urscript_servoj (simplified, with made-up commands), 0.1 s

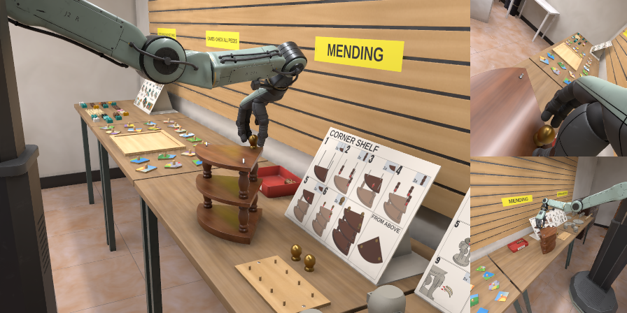R joints 74 55 39 37 -97 -92, 380 -609 250, 0 1 -100, 93 37 1, 45, tips 19 24 148, 31 88 150, 8 88 150, -13 48 79. Torso joints 735. Base. Camera -854 -305 576, 94 -19 -29, -20 -98 0
servoj([1.2933, 0.9683, 0.6754, 0.6532, -1.6896, -1.6022])
rq_move(156)
set_thumb([0.019, 0.024, 0.148])
set_index([0.031, 0.088, 0.150])
set_middle([0.008, 0.088, 0.150])
set_ring([-0.013, 0.048, 0.079])
set_torso([0.735])
set_base([0.000, 0.000, 0.0000])

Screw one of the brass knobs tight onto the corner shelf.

servoj([1.2932, 0.9690, 0.6733, 0.6526, -1.6871, -1.5991])
set_middle([0.008, 0.089, 0.150])
